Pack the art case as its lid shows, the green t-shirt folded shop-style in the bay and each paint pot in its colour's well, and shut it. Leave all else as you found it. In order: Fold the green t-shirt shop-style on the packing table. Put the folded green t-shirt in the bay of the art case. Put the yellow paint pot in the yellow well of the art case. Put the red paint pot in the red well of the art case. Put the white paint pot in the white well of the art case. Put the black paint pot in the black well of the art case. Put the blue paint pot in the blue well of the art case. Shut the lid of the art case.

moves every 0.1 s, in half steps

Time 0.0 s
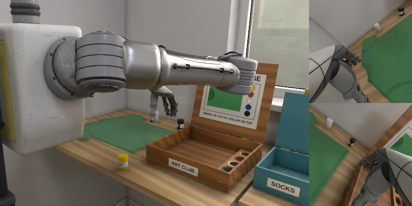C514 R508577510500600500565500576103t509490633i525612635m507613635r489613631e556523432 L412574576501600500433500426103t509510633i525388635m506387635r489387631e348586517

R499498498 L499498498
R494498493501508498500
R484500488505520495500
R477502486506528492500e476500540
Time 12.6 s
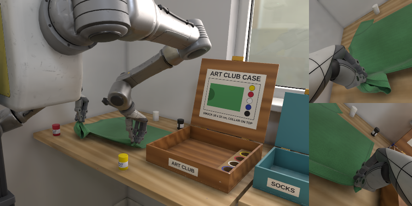C514 R481603511495600496565507576000t517544635i525555636m509554637r489551632e529500462 L419594548498600493461493408000t518453634i525445636m504448636r489449632e350580477

R510488507493500506500t506541478 L524470527493518504500t505464480
R511488509493500506500t506541478 L525472528493520504500t505464480
R511486511493500506500t506541478 L525474530493520504500t505464480
R511488509493500506500t506541478 L528476532493518504500t505465480
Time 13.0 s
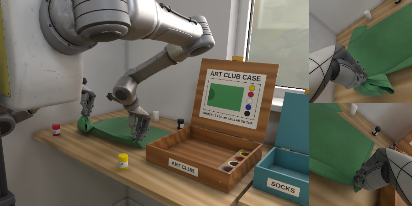C514 R483601514491599490564514575000t517544635i525555636m509554637r489551632e531497461 L425589554493599488448486415000t518453634i525445636m504448636r489449632e354578491

R513488509495500505500t506541478 L530480533493518504500t505465480
R513490511495500505500t506541478 L531482535493518504500t505465480
R511490511495500505500t506541478 L528486532494516502500t505465480
Rt506541478 L515490517496510501500t505465480
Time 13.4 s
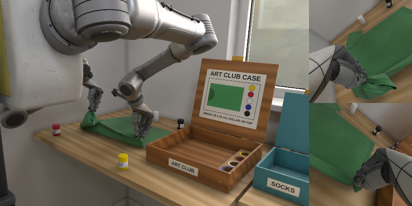C514 R486599516487598486564519574000t517544635i525555636m509554637r489551632e532496460 L431585562488598484438480424000t518453634i525445636m504448636r489449632e359574504

R502496499t506541478 Lt505465480
Rt506541478 Lt505465480
Rt506541478 Lt505465480
Rt506541478 Lt505465480
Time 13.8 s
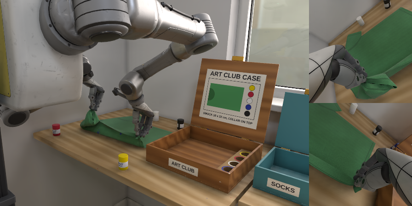C514 R486599516486598486564520575000t517544635i525555636m509554637r489551632e533496460 L431585562488598484437480425000t518453634i525445636m504448636r489449632e360573505

Rt506541478 Lt505465480
R501500498t506541478 L501500498t505465480
R501500496t506541478 L501502498t505465480
Rt506541478 L501500496t505465480
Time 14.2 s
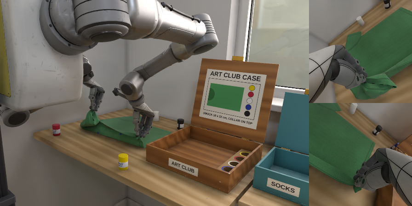C514 R486599516486598486564520574000t517544635i525555636m509554637r489551632e533496460 L432585562488598484437480425000t518453634i525445636m504448636r489449632e360573505

Rt506541478 Lt505465480
Rt506541478 Lt505465480
Rt506541478 Lt505465480
Rt506541478 Lt505465480
Rt506541478 Lt505465480
R504498499497500503500t506541478 L505498505499502502500t505465480
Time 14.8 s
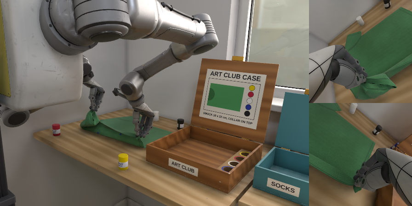C514 R486599516486598485564520574000t517544635i525555636m509554637r489551632e533496460 L432586562488598483437479425000t518453634i525445636m504449636r489449632e360573505

R509500504491500507500t506541478 L516500514494508508500t505465480
R513502509488500510500t506541478 L524502520491514511500t505465480
R513502509487500512500t506541478 L525504524491516511500t505465480
R510500507487500512500t506541478 L523504525491516511500t505465480
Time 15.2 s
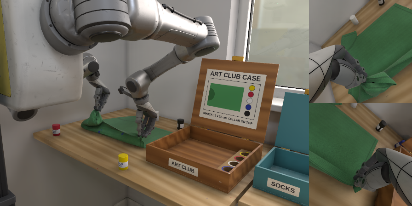C514 R488600518479595476562532572000t517544635i525555636m509554637r489551632e534498458 L436587567478595478432469433000t518453634i525445636m504449636r489449632e365570513

R510500507489500511500t506541478 L523506523489514511500t505465480
R510500507489500511500t506541478 L525508522489514511500t505465480
R510502507489500511500t506541478 L525512522491516511500t505465480
R510504507489500511500t506541478 L525512522491514511500t505465480
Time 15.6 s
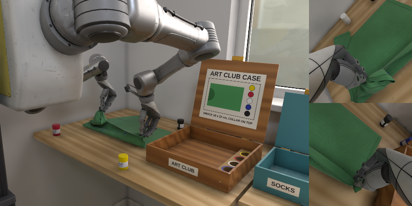C514 R490600520471590468559543568000t517545635i525555636m509554637r489551632e535501457 L441590572467590473428457445000t518453634i525445636m504449636r489449632e372564522

R510504507489500511500t506541478 L523512523491514511500t505465480
R510504506489500511500t506541478 L523512523491514511500t505465480
R510506506489500511500t506540478 L522516521493514512500t505465480
R510508506489500511500t505540478 L522520521494514514500t505465480
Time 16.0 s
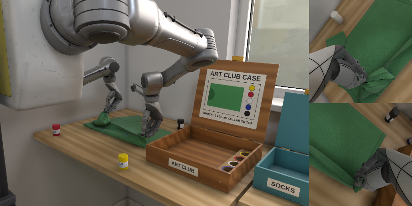C514 R492601522464584459554554564000t518545635i525556636m509555637r489551632e534506457 L445594577455584471428446456000t518453634i525445636m504449636r489449632e381559529

R510510506489500511500t505540478 L520524521492512515500t505465480
R508510508489500511500t505540478 L520530521492512515500t505465480
R508512506488500510500t505540478 L520536521494512514500t505465480
R507512504488500510500t505540478 L522538521494512514500t505465480
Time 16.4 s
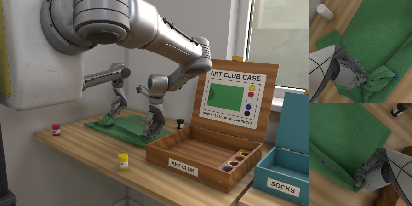C514 R494604524457576452550565558000t518545635i525556636m509555637r489551632e530513458 L449601582443576469432435467000t518453634i525445636m504449636r489449632e392552534

R509512504489500511500t505540478 L522540521494512514500t505465480
R507510502492500508500t505540478 L517530516497510511500t505465480
R504504499497500503500t505540478 L508512506t505465480
Rt505540478 L501500498t505465480
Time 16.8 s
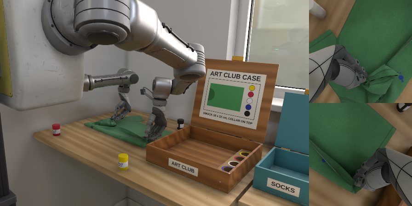C514 R495605525453571448546570555000t518545635i525556636m509555637r489551632e526517459 L451606585436571470435429472000t518453634i525445636m504449635r489449632e402547536

Rt505540478 Lt505465480
Rt505540478 Lt505465480
Rt505540478 Lt505465480
Rt505540478 Lt505465480
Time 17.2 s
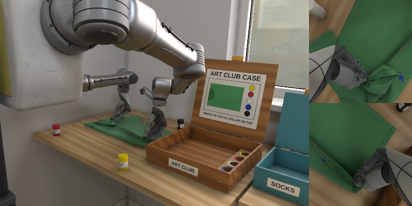C514 R495605524454572448546570555000t518545635i525556636m509555637r489551632e526517459 L451606585436571471434430472000t518453634i525445636m504449635r489449632e402548536

R499498496t505540478 L499496496t505465480
Rt505540478 Lt505465480
Rt505540478 Lt505465480
Rt505540478 Lt505465480
Rt505540478 Lt505465480
Rt505539479 L499498496t504466481m501511493
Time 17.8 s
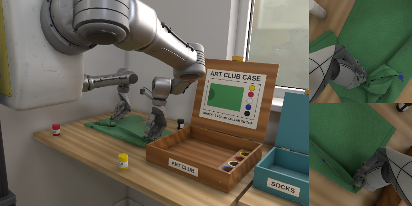C514 R495605524454572448546570555000t518545635i525556636m509555637r489551632e526517459 L451606585436571471434430472000t518453634i525445636m504449635r489449632e401548536

R498498494t503527486i496487493m497493494r500506500 L493498491t502477488i497513494m501503497r500495500
R496498493t499502496i499505498m499509498r500511500 L487498485t499501498i500495499m502487501r500483502
Rt497483499i500516499m499515499r500521500 Lt497519501i501483500m501479500r500482500
Rt497479500i500517499m499518499r500515500 Lt496522501i500481499m501481500r500482499
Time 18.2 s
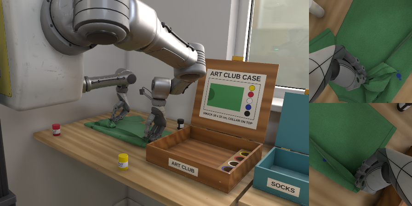C514 R494605524454572448546570555002t518544632i524562635m507562635r489563631e526517459 L449606583437572471434430472000t518455632i525440635m506438636r489435633e399550535

Rt497480502i500515501m499514500r500510500 Lm501487499
Rt499492501i500506501m499506500r500506500 Lt499508500i499494500m500495500
Rt500499500 L499498496m500498500
Ri500498500
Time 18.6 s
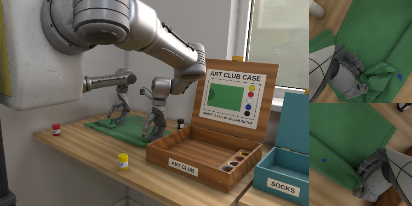C514 R494605524454572448546570555033t514526634i525576636m506575635r489575632e526517459 L450607583436571471434430472032t515474634i525425635m506425635r489425631e399549535

Rt500501500
hold
Lt500499500
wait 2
R499496496
hold
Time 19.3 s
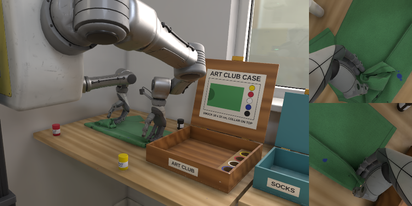C514 R494605524454572448546570555032t515527634i525574636m506575636r489575632e526517459 L449607583436571471434430472031t515473634i525425635m506425635r489425631e399549535

hold
hold
R517492516505500496500 L520490511503500495500
R534486534510500491500 L538482525505500488500
R537482537513500488500 L543478529507500481500
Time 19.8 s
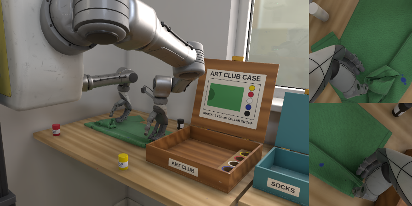C514 R498604528456575450548566557032t515527634i525574636m506575636r489575632e525516460 L454605586439574472432433471031t515473634i525425635m506425635r489425631e402547536

R532482535517500485500 L535478530509500479500
R529480529519500484500 L528476527511500478500
R528478527520500484500 L526476526513500478500
R526476528520500484500 L526478526512500476500
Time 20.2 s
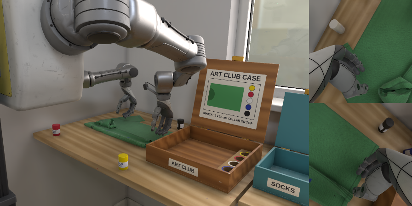C514 R505601536465585461555553565032t515527634i525574636m506575636r489575632e527510461 L462601594452585478422447467031t515473634i525425635m506425635r489425631e402545537

R522476527520500484500 L526478526510500476500
R521476523518502483500 L525480522511500478500
R518478520518502483500 L524478520512500476500
R518478520520500484500 L519476517512500476500
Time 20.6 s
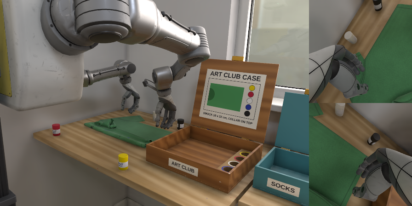C514 R510597543476593473561536571032t515527634i525574636m506575636r489575632e528504462 L468597600467593485414464463031t515473634i525425635m506425635r489425631e400545538

R517478516519500484500 L514476515511500478500
R510484507512500490500 L508484506
L502494501501500496500
hold
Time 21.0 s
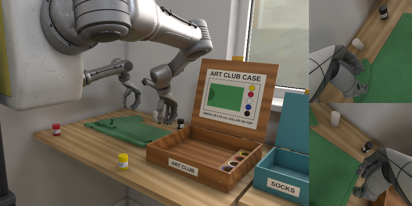C514 R513594545483597482563525574032t515527634i525574636m506575636r489575632e529500462 L471594603477597489411474462031t515473634i525425635m506425635r489425631e398546537

R499498498
R500498500t500502500i500498500m500498500r500498500
R511500511505500495500t501505500i500495500m500495500r500495500
R523504523510500491500t501510498i500494499m500497499
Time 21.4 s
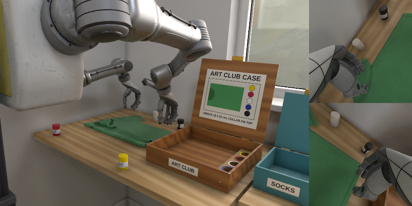C514 R514595547484597483563523574028t515528634i525572636m506573636r489573632e528500462 L471594603477597489411474462031t515473634i525425635m506425635r489425631e398546537

R526506526512500490500t500501500i500499500m500499500r500499500
R525510524513500488500t500501500i500499500m500499500r500499500
R523514523513500488500t501511497i499492498m500495499
R522518521513500488500t500499500i500499500m500499500
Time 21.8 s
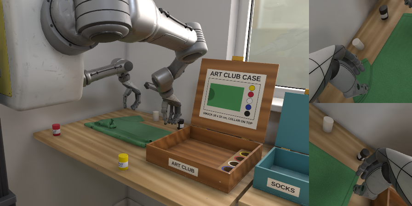C514 R520597554492599491565512575018t516534633i524568635m506570635r489571632e525502464 L471594603477597489411474462031t515473634i525425635m506425635r489425631e398546537

R521522517512500490500t500497501
R518526514510500493500i501505501m500502501
R516532512510500493500
R513532511509500493500
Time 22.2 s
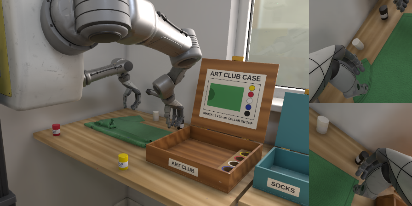C514 R524603558498600499565502576022t515531634i525569635m506570636r489570632e521508466 L471594603477597489411474462031t515473634i525425635m506425635r489425631e398546537

R507520504505500495500
R501506498
hold
hold
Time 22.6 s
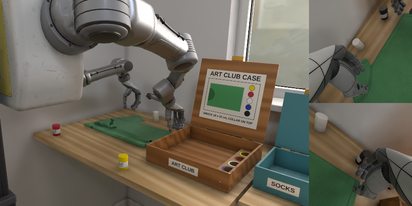C514 R525607559500600501565499576022t515531634i525570635m506570636r489570632e519510466 L471594603477597489411474462031t515473634i525425635m506425635r489425631e398546537

L483496484503488497500
L465496470507476494500
L455498465507472494500
L455498465507470494500
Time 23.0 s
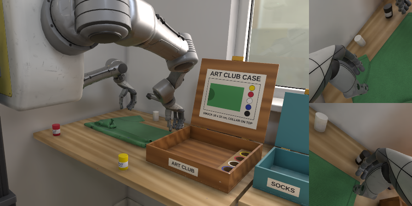C514 R525606559500600501565499576022t515531634i525570635m506570636r489570632e519510466 L465594599482598490417479449031t515473634i525425635m506425635r489425631e389554532

L459498464507470494500
L459500464507472496500
L459500466505472496500
L457498466505470495500
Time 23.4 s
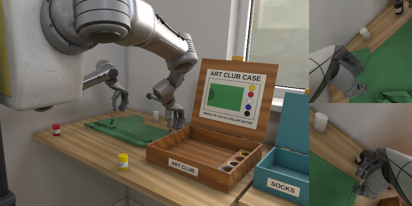C514 R525607559500600501565499576022t515531634i525570635m506570636r489570632e519510466 L457594592488599491429486431031t515473634i525425635m506425635r489425631e379563523

L457498466507470494500
L457498464507472494500
L457496464505472496500
L457498466505472496500
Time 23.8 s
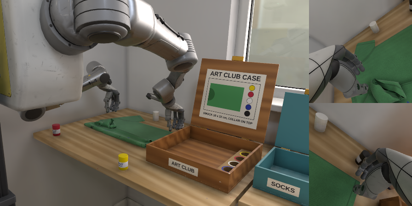C514 R525606559500600501565499576022t515531634i525570635m506570636r489570632e519510466 L447593586495600494445492417031t515473634i525425635m506425635r489425631e372571513

L457500466507472494500
L457500466507470494500
L459500464505470496500
L461500465505474496500
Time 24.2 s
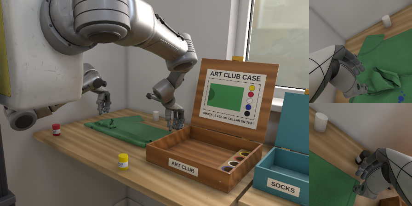C514 R525606559500600501565499576022t515531634i525570635m506570636r489570632e519510466 L438593580500600499465499406031t515473634i525425635m506425635r489425631e367577501

L477500477503484497500
L492500492
hold
L501498498501500502500
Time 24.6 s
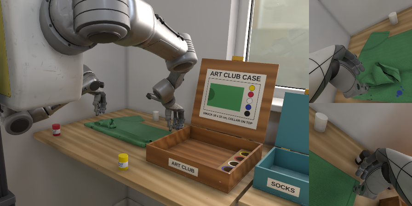C514 R525606559500600501565499576022t515531634i525570635m506570636r489570632e519510466 L435594578502600500471501404031t515473634i525425635m506425635r489425631e366578497

Le498496509
hold
hold
L517500510488504503500t500502500i500498500m500498500r500498500
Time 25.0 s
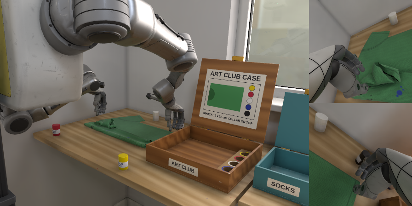C514 R525606559500600501565499576022t515531634i525570635m506570636r489570632e519510466 L435594577501600500471501404031t515473634i525425635m506425635r489425631e366578498

L533502520479506508500t499503500i500497500m500497500r500497500
L537500523476508511500
L535500521475508509500
L532498518475508509500
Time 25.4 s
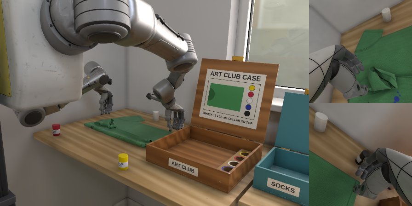C514 R525607559500600501565499576022t515531634i525570635m506570636r489570632e519510466 L442595582494598483467482407037t514476634i525422635m506422635r489422631e375573509

L529498515477508508500
L525498514477508508500
L520500513477508508500
L519500509477508508500
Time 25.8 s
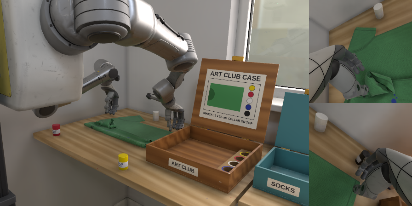C514 R525606559500600501565499576022t515531634i525570635m506570636r489570632e519510466 L447596584486593466463463415037t514476634i525422635m506422635r489422631e385567519

L516502506476508511500
L511506501476508511500
L508508500478508510500
L508516498478508510500
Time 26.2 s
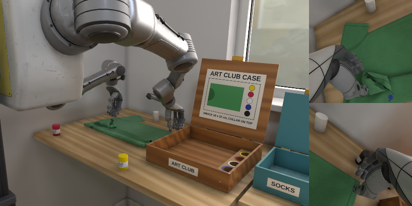C514 R525607559500600501565499576022t515531634i525570635m506570636r489570632e519510466 L450598584476584451462445426037t514476634i525422635m506422635r489422631e393560526

L505526495478506510500
L496534487480506510500
L491534482482504509500
L492520486490502507500
